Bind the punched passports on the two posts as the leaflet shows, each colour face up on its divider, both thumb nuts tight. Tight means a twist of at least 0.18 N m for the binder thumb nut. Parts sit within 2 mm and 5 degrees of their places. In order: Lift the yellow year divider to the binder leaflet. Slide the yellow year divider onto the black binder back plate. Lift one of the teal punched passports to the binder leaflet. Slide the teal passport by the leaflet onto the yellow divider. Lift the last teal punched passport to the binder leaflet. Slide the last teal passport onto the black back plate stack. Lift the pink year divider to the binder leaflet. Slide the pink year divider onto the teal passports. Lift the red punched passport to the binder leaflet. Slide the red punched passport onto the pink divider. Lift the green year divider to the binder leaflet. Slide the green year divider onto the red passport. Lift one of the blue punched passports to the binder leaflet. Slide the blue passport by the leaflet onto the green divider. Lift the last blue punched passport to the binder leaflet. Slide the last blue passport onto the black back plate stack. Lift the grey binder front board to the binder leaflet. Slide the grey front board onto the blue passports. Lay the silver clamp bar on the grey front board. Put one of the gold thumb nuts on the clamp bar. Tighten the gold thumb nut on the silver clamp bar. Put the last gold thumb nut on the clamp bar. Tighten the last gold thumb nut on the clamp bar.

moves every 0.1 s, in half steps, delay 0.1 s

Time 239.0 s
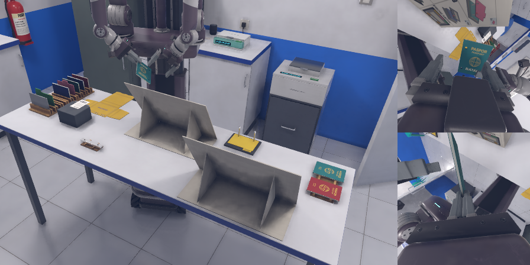C534 R436654631571569511430571510005e395546639 L455655616435575513424437480094e496547632

R524498495 L465508511
L480510507
L490506502
L497502503499500502500
hold
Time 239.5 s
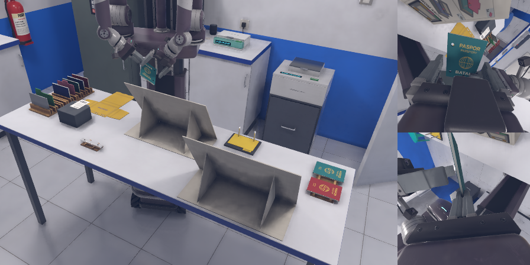C534 R440653630574567509432572515005e398547638 L448657618433573515426436483094e491549631

hold
hold
L497502503
L492506503499500502500
L488510503
L485514505499500502500
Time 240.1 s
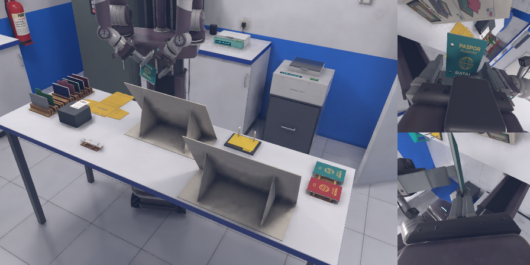C534 R440653630573567509432572515005e398547638 L448658618433573514426435483094e491550631

L485514505499500502500
L488512503
L492508503
L495504502
hold
